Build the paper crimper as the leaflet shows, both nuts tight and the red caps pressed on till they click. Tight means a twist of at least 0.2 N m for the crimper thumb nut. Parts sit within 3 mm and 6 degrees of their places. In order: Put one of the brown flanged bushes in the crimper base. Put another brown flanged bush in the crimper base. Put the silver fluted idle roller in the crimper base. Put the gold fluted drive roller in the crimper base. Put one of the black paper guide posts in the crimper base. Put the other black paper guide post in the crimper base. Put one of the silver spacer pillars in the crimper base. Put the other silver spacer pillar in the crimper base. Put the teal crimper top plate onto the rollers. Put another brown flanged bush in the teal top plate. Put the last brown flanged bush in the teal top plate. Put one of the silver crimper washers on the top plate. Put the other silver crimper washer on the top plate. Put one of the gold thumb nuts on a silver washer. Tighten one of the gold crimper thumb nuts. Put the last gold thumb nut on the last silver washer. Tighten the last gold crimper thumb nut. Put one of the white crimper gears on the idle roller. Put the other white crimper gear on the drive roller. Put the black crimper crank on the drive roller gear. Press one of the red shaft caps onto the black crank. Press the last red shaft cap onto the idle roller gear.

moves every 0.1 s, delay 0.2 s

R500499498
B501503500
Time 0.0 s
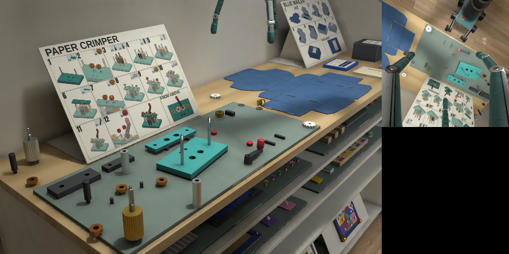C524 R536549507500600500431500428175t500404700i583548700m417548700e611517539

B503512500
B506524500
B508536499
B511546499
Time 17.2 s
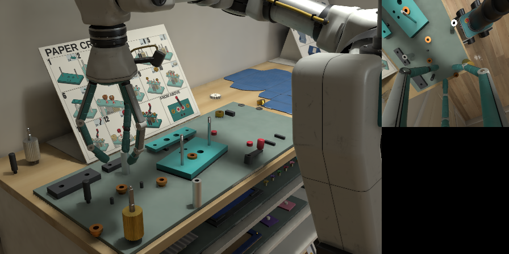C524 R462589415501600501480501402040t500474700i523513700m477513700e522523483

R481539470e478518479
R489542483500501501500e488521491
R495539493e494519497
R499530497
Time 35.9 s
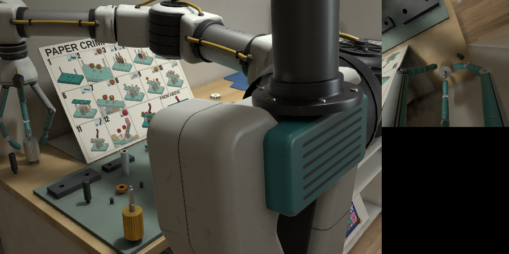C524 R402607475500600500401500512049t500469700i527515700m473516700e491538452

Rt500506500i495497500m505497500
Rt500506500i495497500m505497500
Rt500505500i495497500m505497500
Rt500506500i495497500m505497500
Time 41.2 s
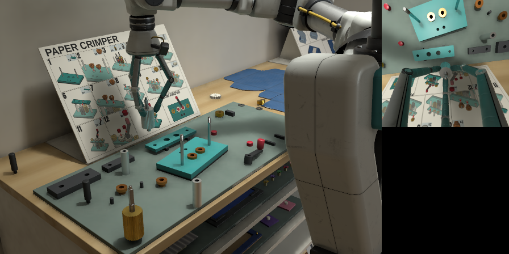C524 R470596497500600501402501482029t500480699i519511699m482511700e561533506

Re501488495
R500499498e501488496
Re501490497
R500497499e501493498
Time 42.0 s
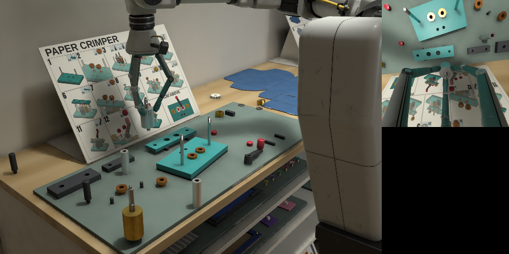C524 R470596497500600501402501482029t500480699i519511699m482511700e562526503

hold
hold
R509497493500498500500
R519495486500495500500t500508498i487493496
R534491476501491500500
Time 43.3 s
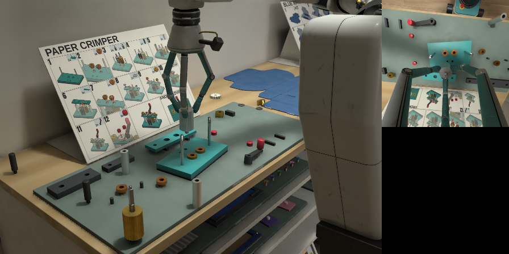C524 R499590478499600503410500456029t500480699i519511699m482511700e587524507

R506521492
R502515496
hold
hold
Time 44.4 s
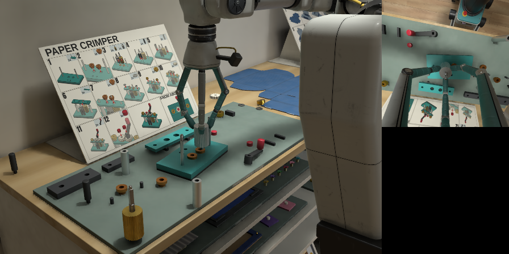C524 R504598474500600502412501453029t500480699i519511699m482511700e589528507

hold
hold
R500498502500501502500
R500498504499502503500i486494495m513492495
R500498504499502503500
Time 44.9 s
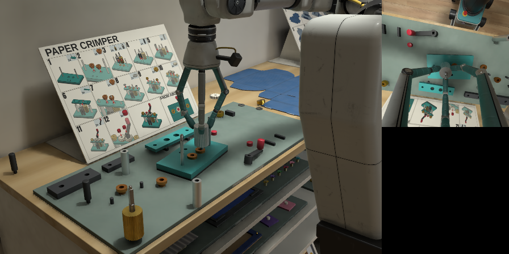C524 R504598474499600502412500453029t500480699i519511699m482511700e589528507

hold
R499498500
hold
Ri488493496
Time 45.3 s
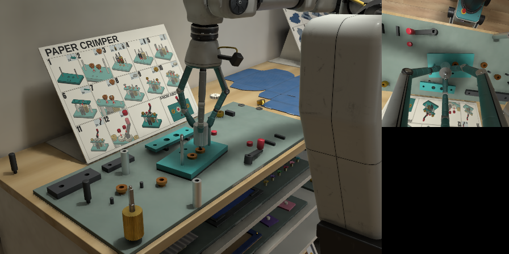C524 R504598476497600500411497454029t500479699i518511699m481510699e592528507

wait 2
R500499498
R500500498
R500501498
hold
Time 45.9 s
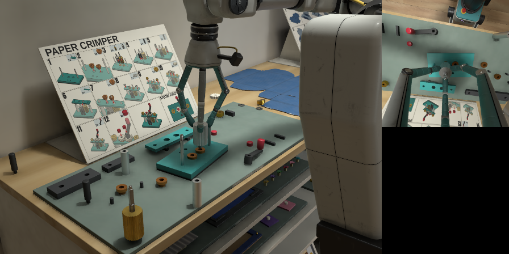C524 R504598476497600501411497454029t500479699i518511699m482510699e592528507

R499500498m514494495
R499500498
hold
R500501499
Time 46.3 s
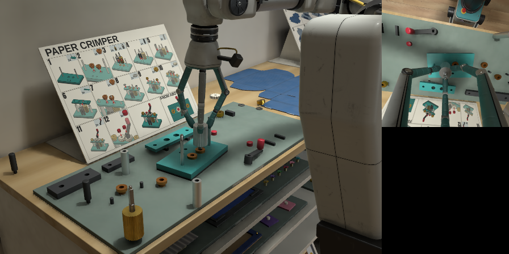C524 R504598476497600501411497454029t500479699i518511699m482511699e591529507

hold
R500501498
hold
R499501498
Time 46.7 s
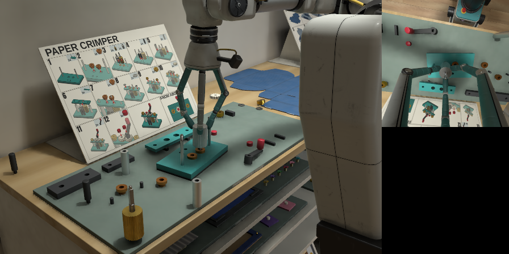C524 R503599476497600501411497454029t500479699i519510699m482511699e591529507

hold
hold
R500500498
R500500498
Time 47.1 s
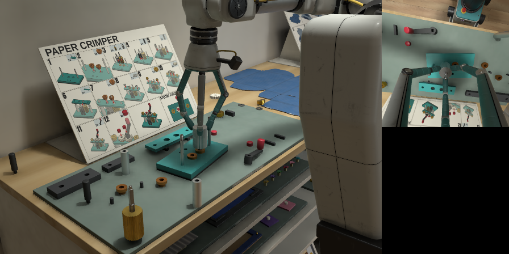C524 R503600475497600501411497454029t500479699i519510699m482511699e591529507

hold
hold
hold
R500501499
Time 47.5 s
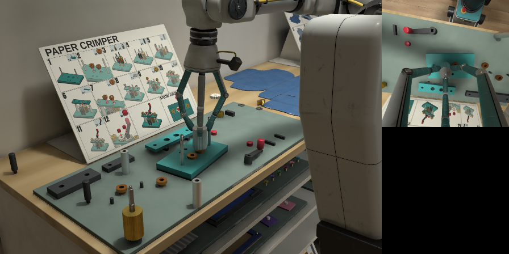C524 R503600475497600501411497454029t500479699i519510699m482511699e591529507

R501503500i487494496m513492496
R501504500
hold
hold
hold
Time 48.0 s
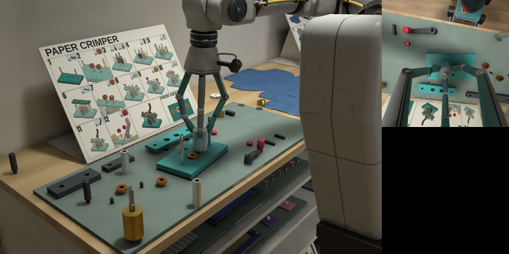C524 R504601476497600500411497454029t500479699i518511699m482510699e591530507

Rt500507498i491495497m511495496
Rt500502499i497498499m504498499
Rt500499500i501500500m499500500
Rt500498500i501501500m499500500
Rt500498500i501501500m498501500
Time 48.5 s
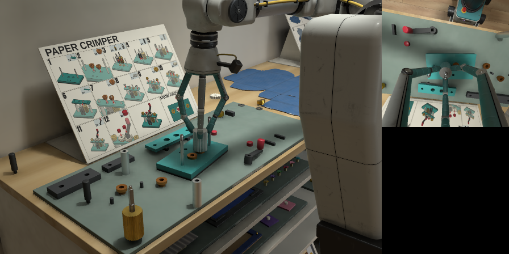C524 R504601476497600500411497454032t500478699i520511699m481511700e591530507

Rt500498500i502501500m498501500
Rt500495500i504503500m495503500
Rt500493500i506504500m494504500
Ri504503500
Ri503501500
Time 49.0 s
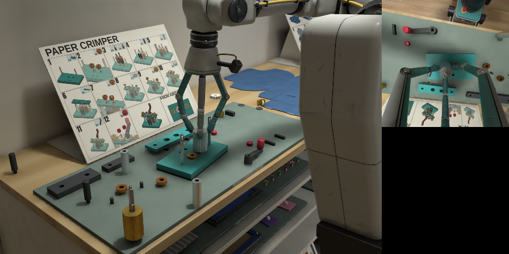C524 R504601476497600501411497454040t500474699i523513699m477513700e591530507

hold
hold
R500497499
R500490499
R499480497
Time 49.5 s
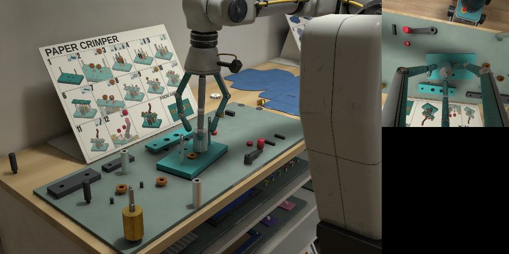C524 R504601476497600501411497454049t500470699i527515699m473516700e591530507

R495467488500503500500
R489459474500505500500
R482463457500509499500
R478474443500512499500e452478495
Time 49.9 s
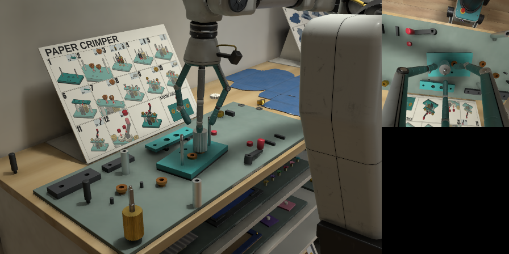C524 R502593473496600501410497457049t500470699i527515699m473516700e589526507

R474485435500515499500
R472492432499516499500
R472495429499516499500
R473496427499516499500
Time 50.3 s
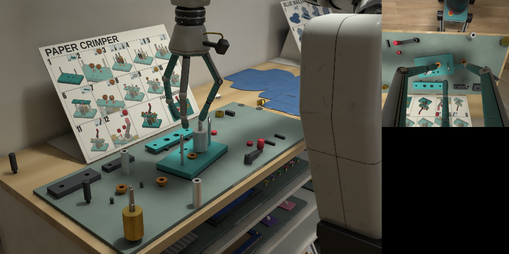C524 R495586454498600501404498471049t500470699i527515699m473516700e570519505

R474497427499516499500e435488475
R474497428499515499500e437488471
R473495429499515499500e439486466
R472493430499515500500
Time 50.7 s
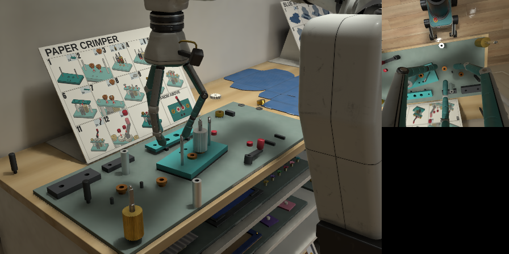C524 R486585430500600501401500488049t500470699i527515699m473516700e547515496

R473492432499515500500
R477494437499514500500
R482497450499511500500
R487500464500508500500
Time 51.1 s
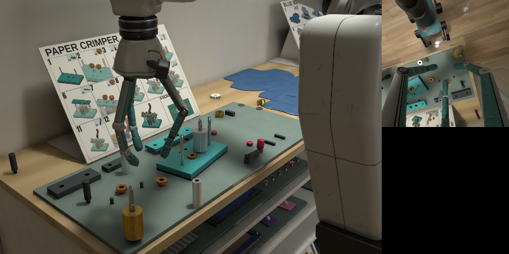C524 R477583408501600501400501506049t500470699i527515699m473516700e528510482

R493501479
hold
hold
hold
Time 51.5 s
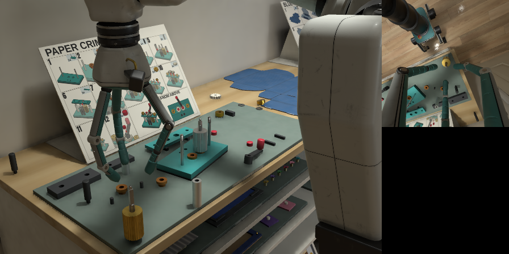C524 R474584399501600501401501513049t500470699i527515699m473516700e521509476

hold
hold
R500508498500506500500
R500517498500511500500
R499528497500517500500
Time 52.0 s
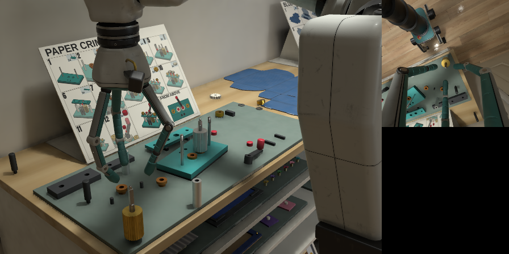C524 R474584399501600500401501513049t500470699i527515699m473516700e521510476

R498533497500520500500
R499535497500519500500
R501533498500516501500
R501529498500510501500
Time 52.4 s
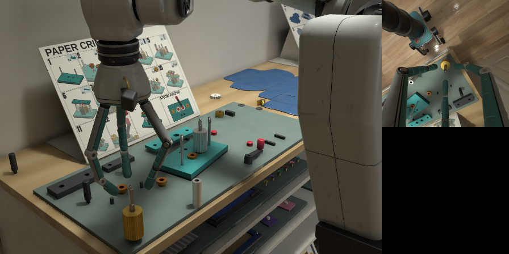C524 R474593399501600500405501531049t500470699i527515699m473516700e519514476

R500525498
R500516498
R499508498
R500502498
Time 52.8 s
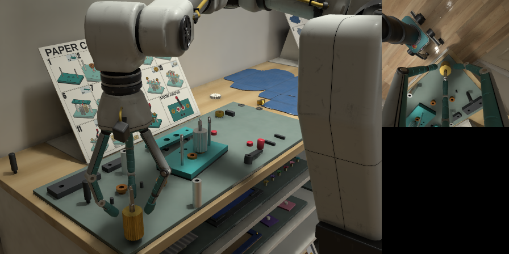C524 R474602398500600500409500542049t500470699i527515699m473516700e518519476

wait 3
Rt500502500i498499500m503498499
Rt500504500i496498500m505497499
Rm504497500
Rt500504500i496498500m503498500
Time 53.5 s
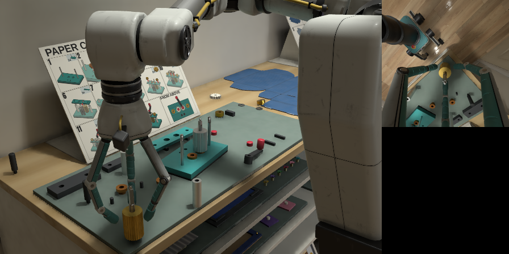C524 R474604398500600500409500542047t500471699i526515699m475515699e518519476

Rt500504500i496498500m503498500
Rt500504500i496498500m504498500
Rt500504500i496498500
Rt500504500i496498500m504498500
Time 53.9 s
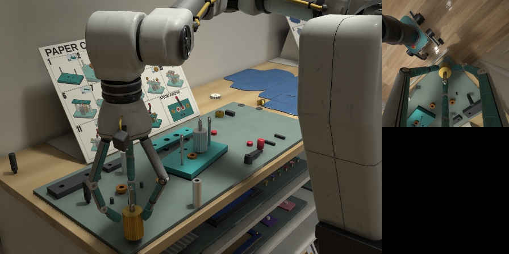C524 R474604398500600500409500542035t500476699i521512699m479512699e518519476

Rt500499500i496498500m499500500
Rt500502499i497498499m503498499
Rt500506498i493495497m509495497
Rt500508498
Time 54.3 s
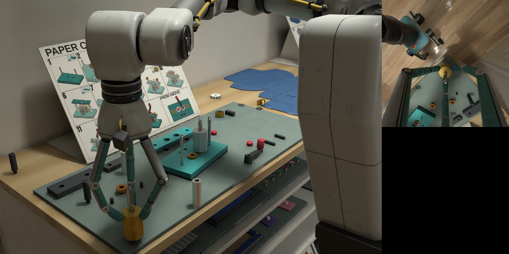C524 R474604398500600500409500542032t500477699i518511700m480512700e518519476

Rt500506499
Ri493497498m508494498
hold
R501495501e503495502
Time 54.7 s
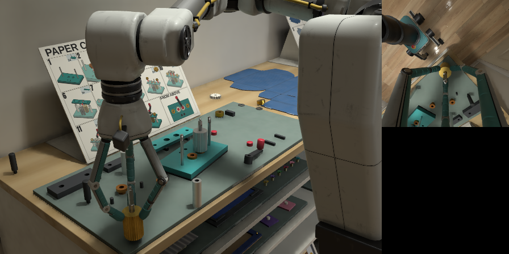C524 R474604398500600500409500542030t500479699i518510699m481512699e518519476

R503486504500499500500e507490505
R507478515500496500500e517485514
R514472531500491500500e531488527
R520470546500486500500t500507498i492496498m510494497e544488536
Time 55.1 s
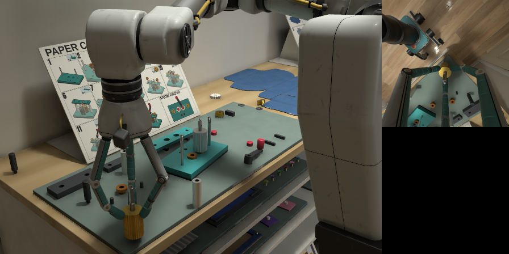C524 R474602399500600500409500541030t500478699i518510699m481511700e520517477

R522469556499483500500t500508498i491495497m511493496e553489539
R523468561500482499500t500509498i489495497m512492496e557490538
R523467564500481499500
R524468564500481499500
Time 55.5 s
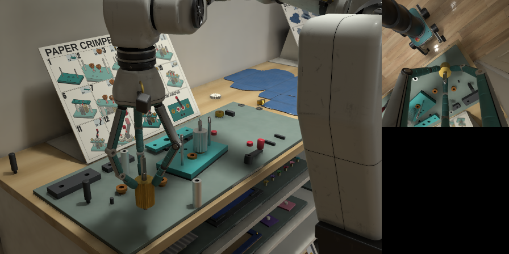C524 R480592414500600499404500527030t500479699i518510699m481511699e536513490

R524470563500481499500i490494497
R525471563500481499500
R525471564501481499500
R525473565501480500500
